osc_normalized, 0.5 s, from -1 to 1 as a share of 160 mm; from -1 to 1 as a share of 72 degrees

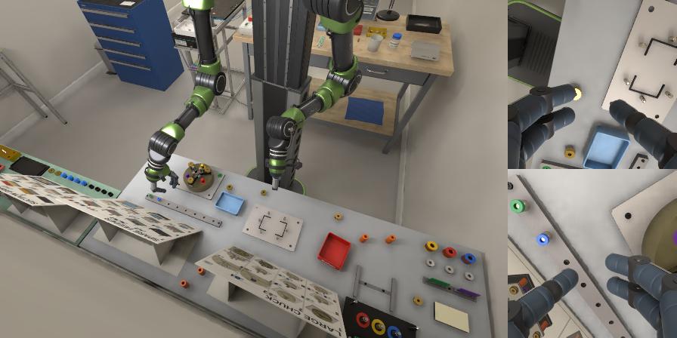R 506 -211 944, -1 1 -100, -95 31 1, 24, tips 0 -21 145, 12 20 146, -12 20 146. L 303 199 1014, -1 0 -100, 94 34 -1, 30, tips 0 24 145, 12 -23 146, -12 -22 147. Base. Camera 762 405 1808, -48 -32 -81, -50 86 -4

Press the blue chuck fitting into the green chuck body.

[0.220, -0.184, -0.181, -0.001, -0.001, -0.047, 0.62, 0.000, 0.000, 0.000, 0.000, 0.000, 0.000, 0.000, 0.000, 0.000, 0.002, -0.001, 0.000, 0.000, 0.000, 0.000, 0.52, 0.000, 0.000, 0.000, 0.000, 0.000, 0.000, 0.000, 0.000, 0.000, 0.000, 0.000, 0.000]
